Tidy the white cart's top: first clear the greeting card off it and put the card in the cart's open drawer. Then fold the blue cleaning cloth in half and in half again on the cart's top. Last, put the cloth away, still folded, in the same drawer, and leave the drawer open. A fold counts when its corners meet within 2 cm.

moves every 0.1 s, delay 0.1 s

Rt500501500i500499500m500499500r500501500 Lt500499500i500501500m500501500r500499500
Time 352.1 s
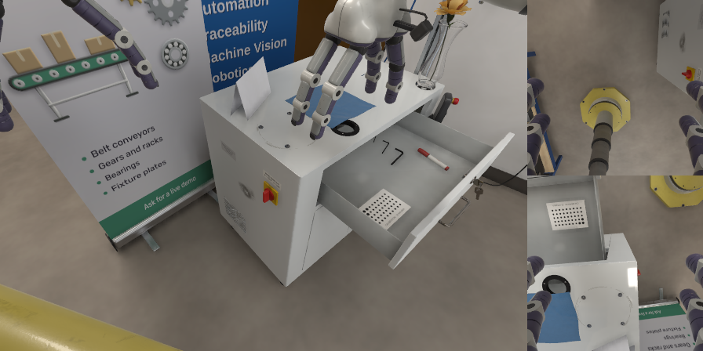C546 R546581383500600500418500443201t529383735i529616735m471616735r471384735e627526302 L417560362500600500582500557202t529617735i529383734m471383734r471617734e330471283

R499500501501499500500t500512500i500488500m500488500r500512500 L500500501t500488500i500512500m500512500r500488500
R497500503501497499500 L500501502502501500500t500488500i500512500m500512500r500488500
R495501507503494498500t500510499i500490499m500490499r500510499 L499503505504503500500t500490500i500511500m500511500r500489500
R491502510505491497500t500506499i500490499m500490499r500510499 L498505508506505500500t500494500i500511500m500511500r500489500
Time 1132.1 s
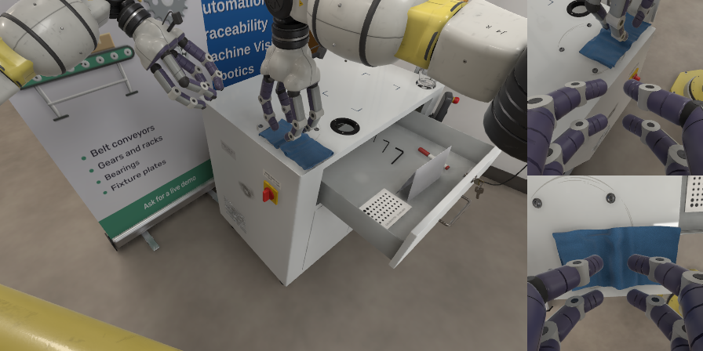C546 R519617416506600505559501419033t529471735i529530735m471530735r471469735e581538315 L459604438567571480471500404022t530524734i529476735m471476735r471524735e348573354

R500495497499500501500
R500497498499500501500
R500498499
hold
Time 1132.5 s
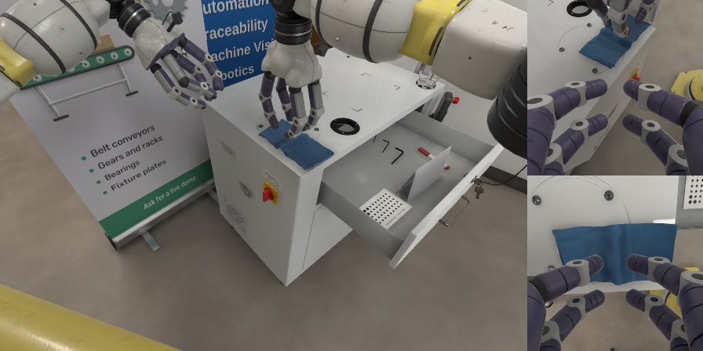C546 R519615415504600504559500419032t529471735i529529735m471529735r471471734e582538315 L459604438567571480471500404022t530524734i529476735m471476735r471524735e348573354

hold
hold
R503501499503500501500 L507501499499501499500
R506503496507500504500 L514503498499501498500
R511504493511500506500 L523505496499501497500
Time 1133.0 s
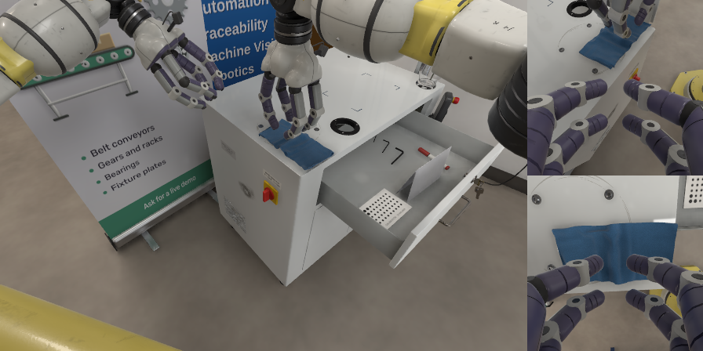C546 R519615414504600505559502419032t529471735i529529735m471529735r471471735e585537315 L460604438568570479471500404022t530524734i529476735m471476735r471524735e349573354

R513505490514499509500 L528506495499501496500
R512506489515499510500e575496483 L530507495499502496500
R514507488515499511500 L532508495498502496500
R514507488514499511500 L533507495498502495500e514506506
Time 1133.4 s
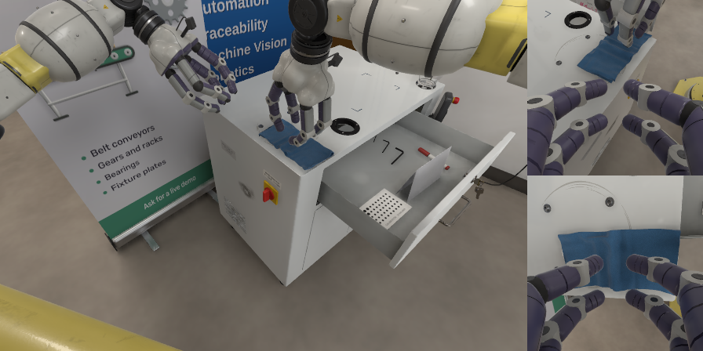C546 R523618412496597526558523422032t529471735i529529735m471529735r471471735e612534310 L470606436571567477469500405022t530524734i529476735m471476735r471524735e353577356

R514507488514499511500 L532507495499501495500e513507506
R510506491510499509500 L530508495499501496500
R506506494506498506500 L527511496499501496500
R503506497502499504500 L523514497499501496500
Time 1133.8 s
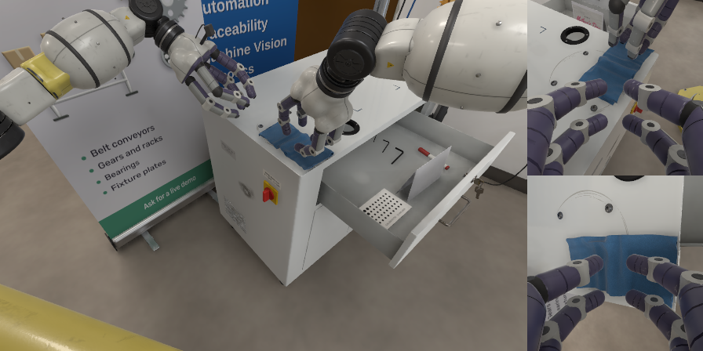C546 R527620409484587546554547430032t529471735i529529735m471529735r471471734e636536301 L485609434574562474466500406022t530524734i529476735m471476735r471524735e360580359

R501506498 L522515497499501496500
R500503500 L522515496499501497500
R500503500 L522514496499501497500
R500504500 L522514497499500497500
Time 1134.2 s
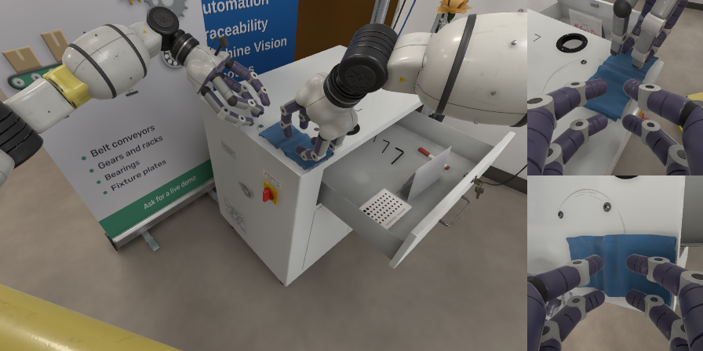C546 R528622408480586548553550432032t529471735i529529735m471529735r471471734e640539299 L495615432576558471464500407022t530524734i529476735m471476735r471524735e366585360

R500504500 L522515497499500497500
R500505500 L521514497500501497500
R500505500 L518513497500501497500
R500506500 L512511497
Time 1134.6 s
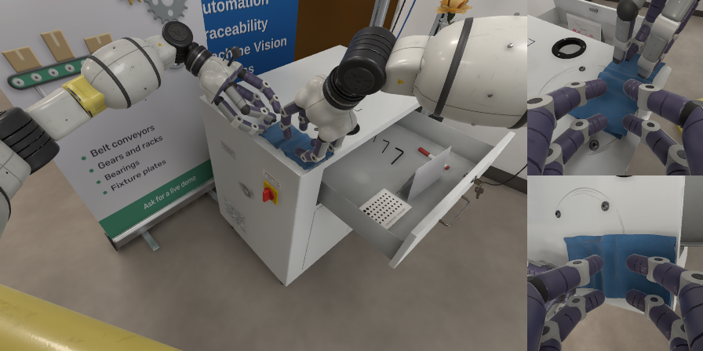C546 R528624408480586547553550432032t529471735i529529735m471529735r471471734e640539299 L504621430578554469463500407022t530524734i529476735m471476735r471524735e371590361

R500506500 L504509499
R500505499 L500505501
R500504499 L500504501
L500502500
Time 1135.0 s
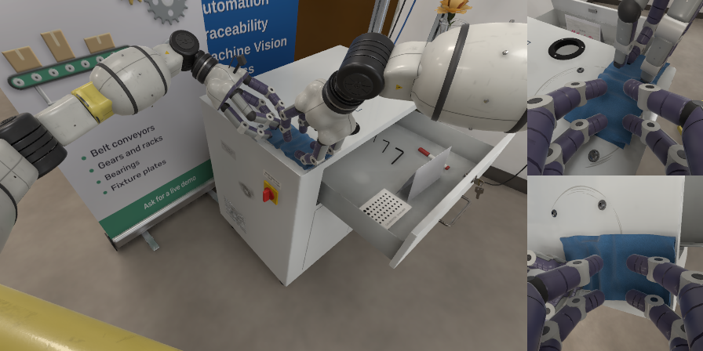C546 R528626408480586547553550432032t529471735i529529735m471529735r471471734e640541300 L508625429579553468463500407022t530524734i529476735m471476735r471524735e373593361

R500501500
hold
hold
L500501500
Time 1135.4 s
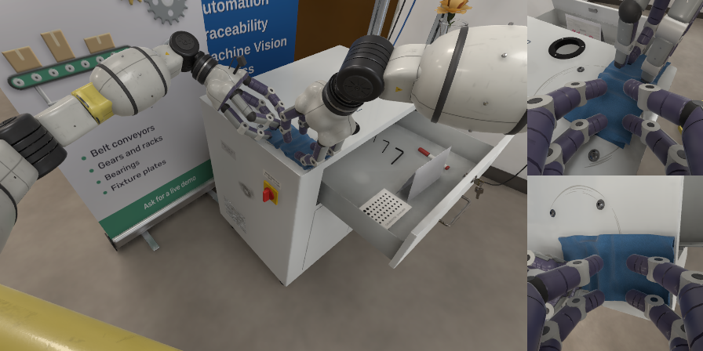C546 R528627408480586547553550432032t529471735i529529735m471529735r471471734e640541300 L508626429579553469463500407022t530524734i529476735m471476735r471524735e373593361

R500501500 L500502500
R501501500500499499500
R502500500
R503499499500499499500
R505500498501498499500 Lr500499500
R505500497501498499500
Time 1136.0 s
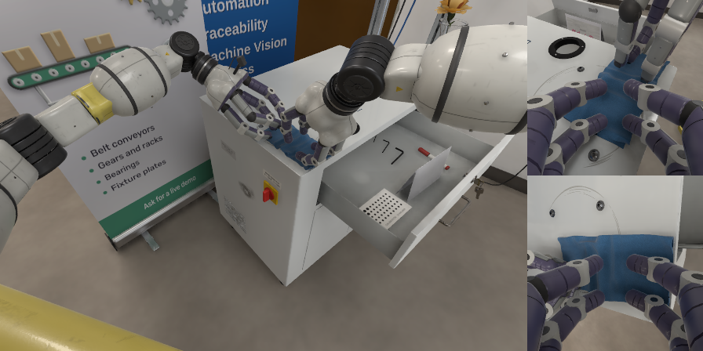C546 R529627407481586547555549432032t529471735i529529735m471528735r471471734e641541299 L508626430579553469463500407022t530524734i529476735m471476735r471524735e373593361

R505500497500498499500
R505500498500498499500
R505500499500498499500
R505500498500498499500
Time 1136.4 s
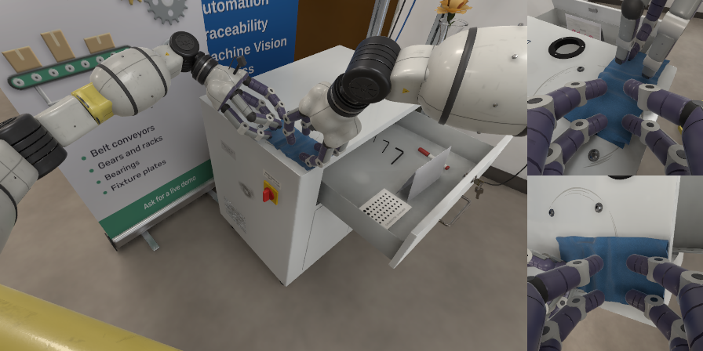C546 R531627406480586548558549435032t529471735i529529735m471528735r471471734e643541298 L508626430579553469463500407022t530524734i529476735m471476735r471523734e373594361

R505500498500498499500
R504500498
R502500499500499499500 Lr500501500
hold
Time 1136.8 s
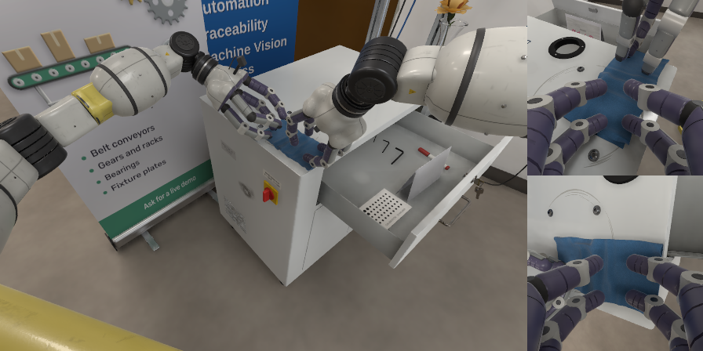C546 R533627405480586547560549437032t529471735i529529735m471528735r471471734e645541297 L508626430579553469463500407022t530524734i529476735m471476735r471523734e373593361

R500500500
hold
hold
R501496498
R503492496500500501500
